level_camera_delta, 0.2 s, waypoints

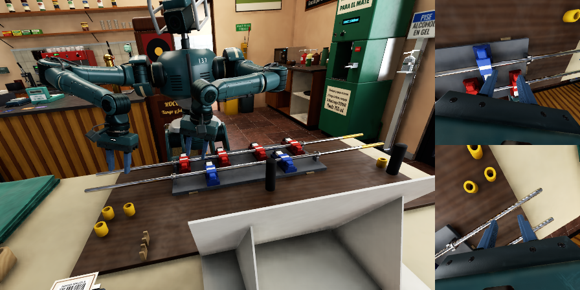R -346 323 557, -20 98 -9, -97 -19 14, 43. L -95 304 590, -24 97 11, -96 -25 12, 41. Base. Camera 438, -3 43 90, 100 7 0

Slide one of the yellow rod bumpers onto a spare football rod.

R500510410461553527500 L505495480450547533500 B500500500
